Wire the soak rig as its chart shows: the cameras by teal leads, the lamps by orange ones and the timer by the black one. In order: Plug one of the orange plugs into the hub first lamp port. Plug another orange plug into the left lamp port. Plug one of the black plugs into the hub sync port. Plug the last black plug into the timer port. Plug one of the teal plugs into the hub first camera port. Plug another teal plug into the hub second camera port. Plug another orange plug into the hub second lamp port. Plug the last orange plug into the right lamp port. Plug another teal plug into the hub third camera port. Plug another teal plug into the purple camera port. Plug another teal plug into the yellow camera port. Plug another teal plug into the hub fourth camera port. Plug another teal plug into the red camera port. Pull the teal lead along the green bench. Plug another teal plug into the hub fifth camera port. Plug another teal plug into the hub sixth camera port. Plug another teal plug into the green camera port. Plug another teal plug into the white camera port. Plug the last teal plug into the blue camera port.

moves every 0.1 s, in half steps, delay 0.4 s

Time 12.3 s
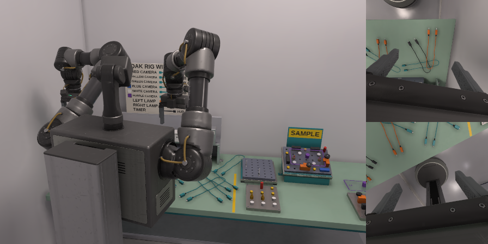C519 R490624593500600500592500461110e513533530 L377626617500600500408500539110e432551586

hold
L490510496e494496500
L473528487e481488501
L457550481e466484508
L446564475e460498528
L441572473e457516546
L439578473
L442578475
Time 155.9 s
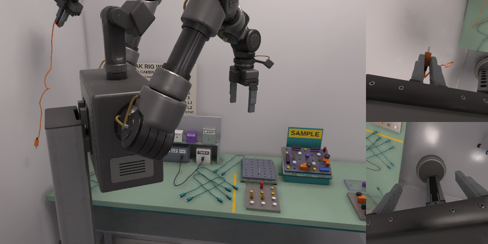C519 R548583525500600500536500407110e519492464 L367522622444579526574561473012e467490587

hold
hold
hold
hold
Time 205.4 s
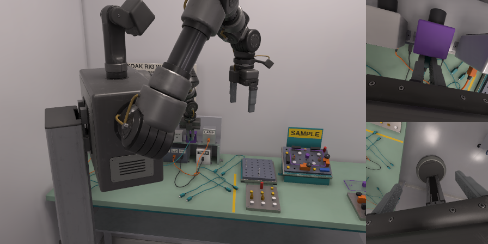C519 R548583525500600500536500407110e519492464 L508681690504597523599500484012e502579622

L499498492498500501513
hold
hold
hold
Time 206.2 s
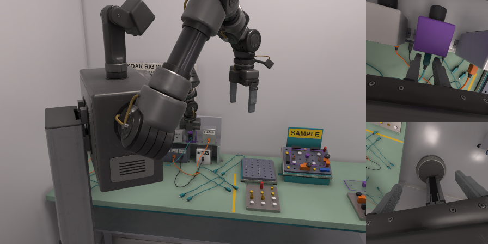C519 R548583525500600500536500407110e519492464 L508680689503598522599500484025e502579622

L457474455498516501500
L431496449496526502500
L409514447496534502500
L399526445496536502500
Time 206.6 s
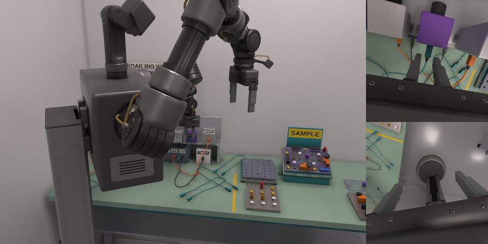C519 R548583525500600500536500407110e519492464 L506674684504598522598500482030e506572617

L398530443496536502500
L397532441496534502500
L402534441496534502500e474534530
L400538442496534502500
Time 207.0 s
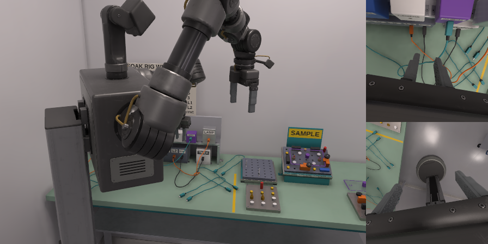C519 R548583525500600500536500407110e519492464 L490675674508598519593500462030e508573615

L403540443496534502500
L401544444499532503500
L401546444499534503500
L403548443497534503500
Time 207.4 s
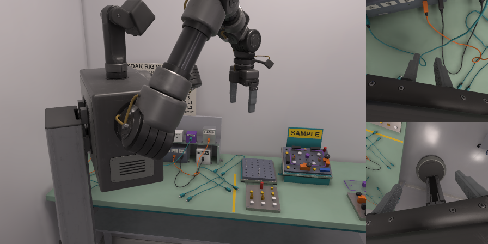C519 R548583525500600500536500407110e519492464 L470682662511598515581500441030e503580621

L405550444496534502500
L408554445496534502500
L415552451499532503500
L427546459499528503500e434550523
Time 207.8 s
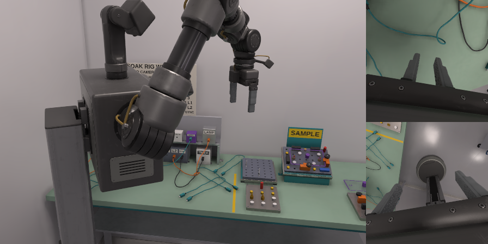C519 R548583525500600500536500407110e519492464 L450691651512599511565501424030e493593628

L451530471498520501500e448524522
L476514484e471506514
hold
hold
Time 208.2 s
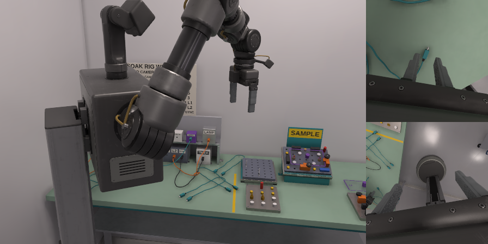C519 R548583525500600500536500407110e519492464 L433702642512599507547501412030e479606633

hold
hold
hold
L508522503503504497493
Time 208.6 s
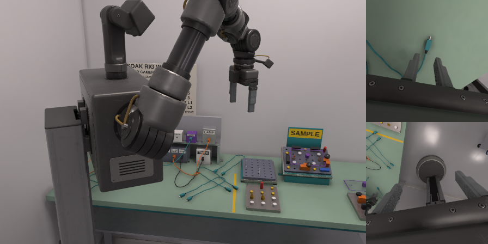C519 R548583525500600500536500407110e519492464 L430703640513599506544500410030e475607635

L516544506505506491500
L518552508504506490500
L514546507503504492500
L508536503
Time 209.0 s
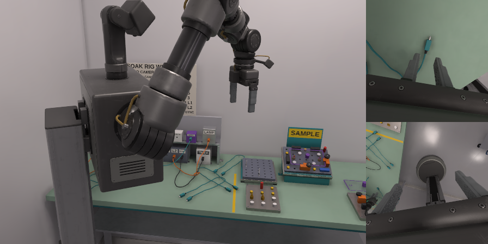C519 R548583525500600500536500407110e519492464 L431705640513599506543500410027e475607635

L504530500502502499500
L503526501
L503524501e503524486
L503514501e504520488
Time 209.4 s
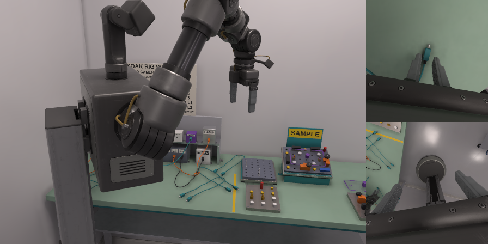C519 R548583525500600500536500407110e519492464 L434714641519598508540500408023e472614633

L502506499
hold
L499500498500500500477
hold
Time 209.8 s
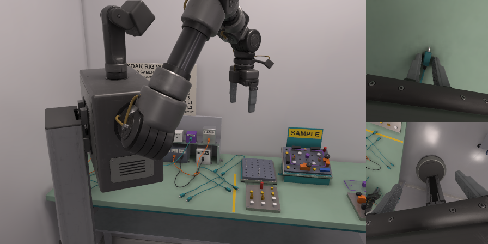C519 R548583525500600500536500407110e519492464 L434719642519598508539500408023e473618631

hold
hold
hold
hold
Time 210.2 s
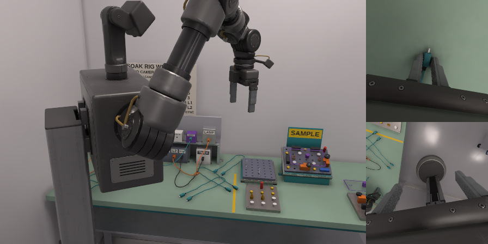C519 R548583525500600500536500407110e519492464 L434719642519598508540500408012e473618631

L500472500500492500500
L499444503500484500500
L499424507500478500500
L498422516499474498500
L496418536499470498500e501424532
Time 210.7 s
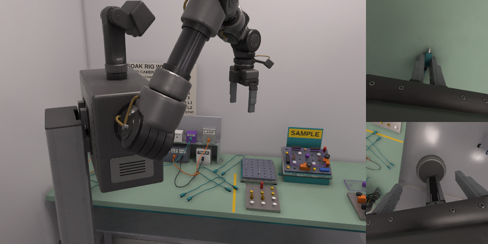C519 R548583525500600500536500407110e519492464 L434717642519598509541500409012e473617631

L493418555500466500500e488402540
L489426567500462500500e491404534
L487438573500460500500
L486450580500460500500
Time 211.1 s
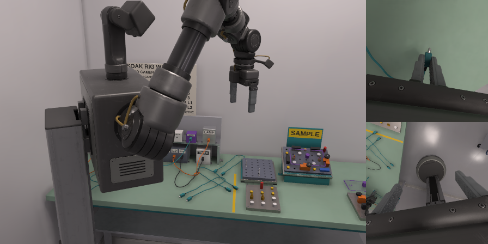C519 R548583525500600500536500407110e519492464 L434702645517598512556500417012e475605636

L487460583500462500500
L487468583501462502500
L487472583503460501500e495486504
L488474581502460499500e493488505
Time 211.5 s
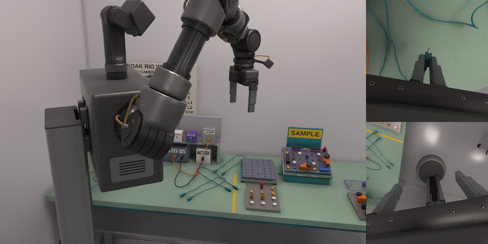C519 R548583525500600500536500407110e519492464 L431689660514598516576500435012e473589642

L489476576500462500500e486482508
L491478571500464500500e482478510
L493482566502468499500e484480509
L497490555503476501500e482486510
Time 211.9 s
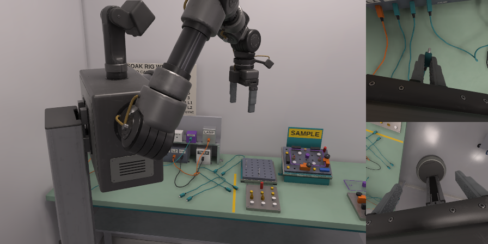C519 R548583525500600500536500407110e519492464 L429683676509598519591500458012e472585643

L501496545501486502500e487494505
L504502542500490500500
L505506537500492500500
L504504524
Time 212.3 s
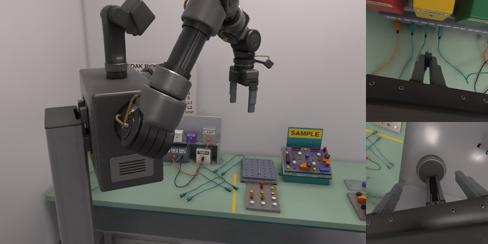C519 R548583525500600500536500407110e519492464 L428680690505598520598500479012e468581645

hold
hold
hold
hold
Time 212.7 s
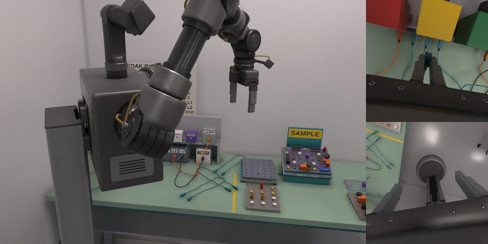C519 R548583525500600500536500407110e519492464 L429680697503598520599500484012e465581646

hold
hold
L501502508502500499500
L502502514
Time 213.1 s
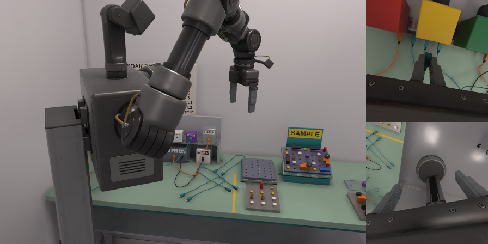C519 R548583525500600500536500407110e519492464 L429680697503598521599500484012e465581646

L502500516
L502500514
L502500514
L501498513
L502500516
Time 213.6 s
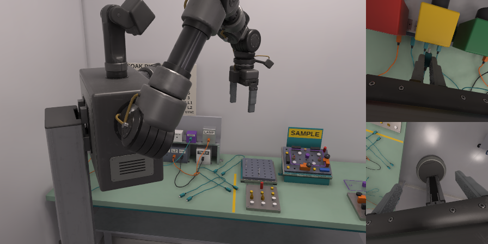C519 R548583525500600500536500407110e519492464 L429681699503598521599500484012e464582647

L503500518
L504500520
L503500523
hold
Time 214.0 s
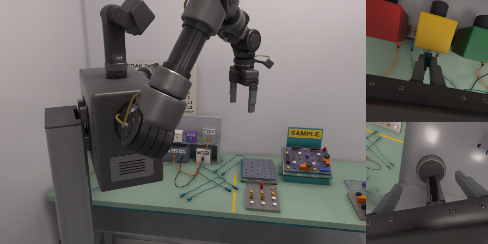C519 R548583525500600500536500407110e519492464 L429681701503598521599500484012e462582647

L502500514
hold
hold
L501500502
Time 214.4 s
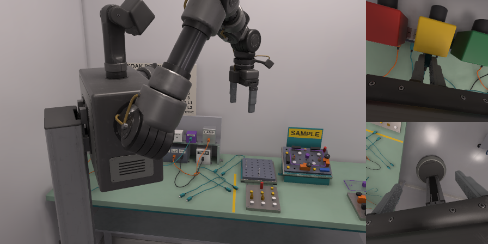C519 R548583524500600500536500407110e519492464 L429680703503598520599500484012e460582648

L500500494
L499500492
hold
hold
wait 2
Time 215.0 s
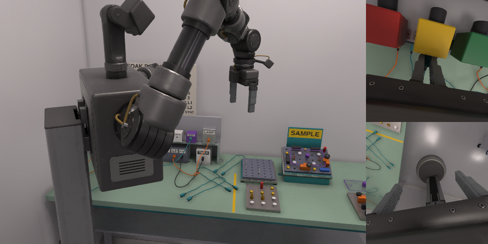C519 R548583525500600500536500407110e519492464 L429681703503598522599500484012e462582647

L501498491497500499513
hold
L500498494498500501500
hold
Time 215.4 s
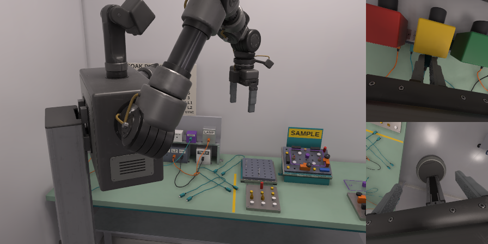C519 R548583525500600500536500407110e519492464 L429681703503597522599500484012e462582647

L498490494
L498472484
L501460471498500501505
L508456462497498499500
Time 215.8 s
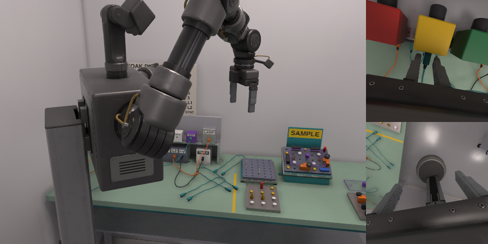C519 R548583525500600500536500407110e519492464 L429680701503598521599500484025e462582647

L524466449494494500500
L547482435489488500500
L569496426486482502500
L578502422484480502500
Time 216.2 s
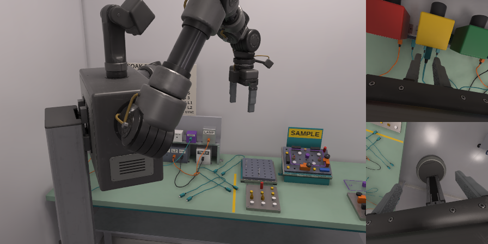C519 R548583525500600500536500407110e519492464 L429675698503598521599500484025e467577646

L586504421481480501500
L589502422480480500500
L590500425480480500500
L593500431482480499500
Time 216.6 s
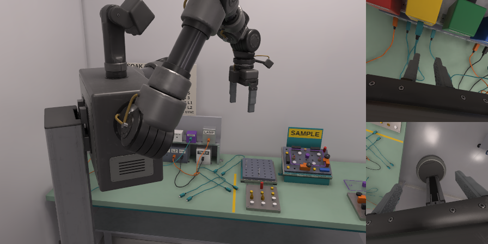C519 R548583525500600500536500407110e519492464 L439672685501599514600500493030e481573639

L599502435481478497500
L603500442481478497500
L605502445481480497500
L606504447481480497500
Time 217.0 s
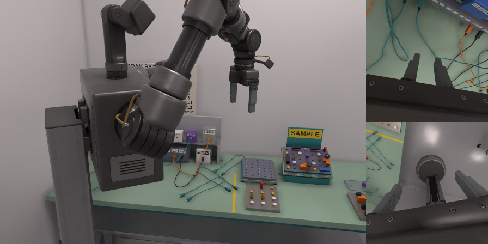C519 R548583525500600500536500407110e519492464 L456672670500600502600500507030e493569630

L604510448482480494500
L601518447482480494500
L597528446482480494500
L595538447484480494500e516532482
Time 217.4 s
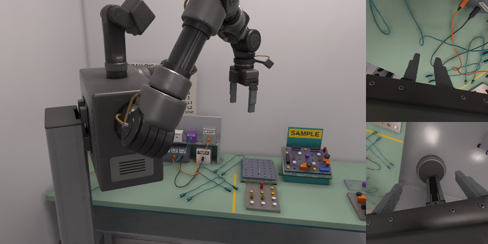C519 R548583525500600500536500407110e519492464 L477673658502599490598500522030e501566622

L591550447484480492500e523560477
L585560445485480491500e520568476
L578566448486482493500e515574479
L574568449486482493500e508572482
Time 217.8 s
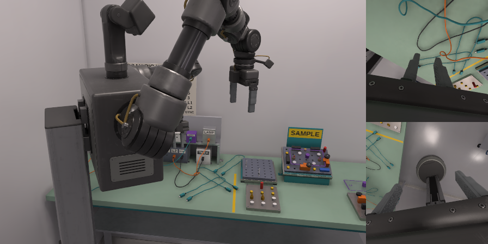C519 R548583525500600500536500407110e519492464 L497677647508597478593500536030e505568619

L566566455488484492500e505574481
L554554462491486493500e502562484
L535538475495492493500e501544487
L518518486498496496500e501520493
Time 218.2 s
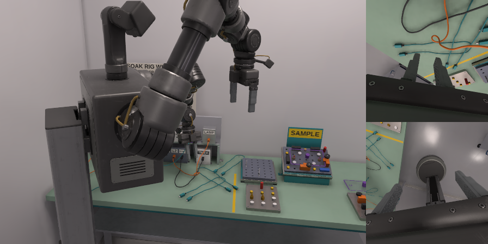C519 R548583525500600500536500407110e519492464 L514689636516594470588501548030e508582614

L505504496499498498500e501510497
Le500502500
hold
B501500499
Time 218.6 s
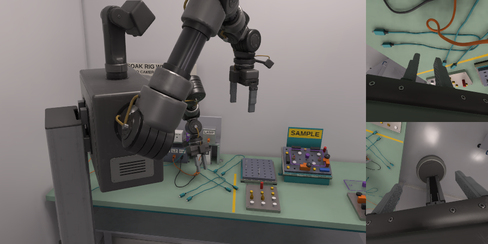C519 R548583525500600500536500407110e519492464 L523699630522592466584500554030e508591611

B509500496
B523500491
B537500486
B545499483
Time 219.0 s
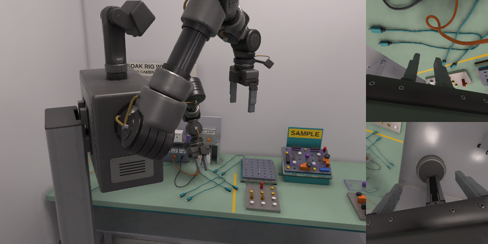C519 R548583525500600500536500407110e519492464 L524699629522591466584500555030e508592611

B547499482
B541499486
B529500490
B513500496
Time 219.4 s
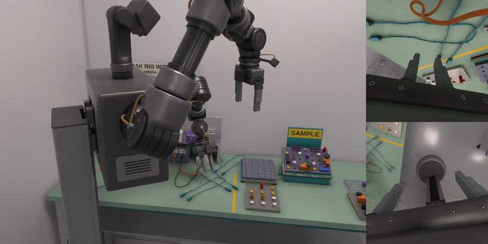C519 R558582525501600500533500406110e532492466 L538698631522591466585499552030e527592613

hold
hold
L487494495
hold
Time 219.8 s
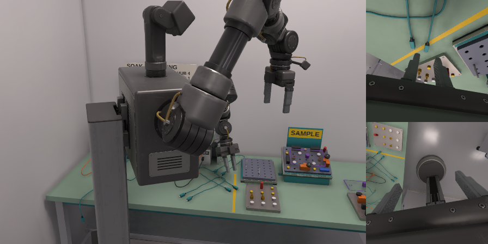C519 R580584527499600500529500404110e543492467 L561700633519592464587501549030e543591615

hold
hold
hold
hold
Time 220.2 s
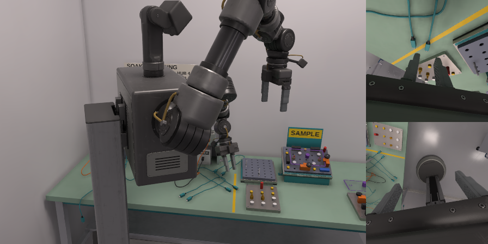C519 R573582525501600500529500404110e543492467 L557698632521591465587499549030e542592615

hold
hold
L506520489500500500493e502520488
L516544480e502542478
